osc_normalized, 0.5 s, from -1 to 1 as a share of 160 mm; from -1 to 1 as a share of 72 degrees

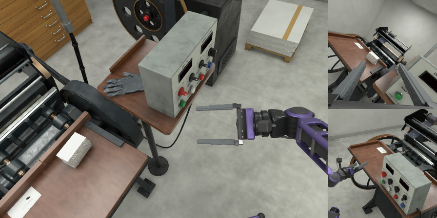R 496 118 1216, 31 94 -14, 85 -21 49, 80. Camera 201 244 1764, 57 -6 -82, -22 -97 -8

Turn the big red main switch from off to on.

[0.544, -0.182, -0.204, -0.004, -0.165, -0.219, -1.00]
